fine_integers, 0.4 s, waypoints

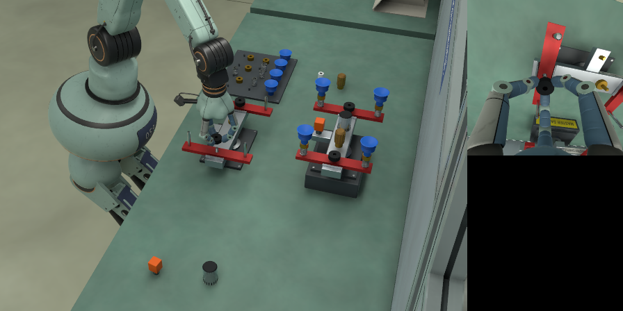R 344 -222 122, 0 1 -100, 31 95 1, 23, tips 0 -19 146, 17 10 145, -17 10 146. Base. Camera 780 -1466 1230, -22 71 -66, 96 29 -1
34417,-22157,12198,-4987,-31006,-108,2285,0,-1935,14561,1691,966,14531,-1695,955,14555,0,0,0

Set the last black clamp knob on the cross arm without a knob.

34415,-22163,11598,-4968,-31002,-33,787,0,-212,13736,-409,-334,13231,553,-383,13128,-13,1,0
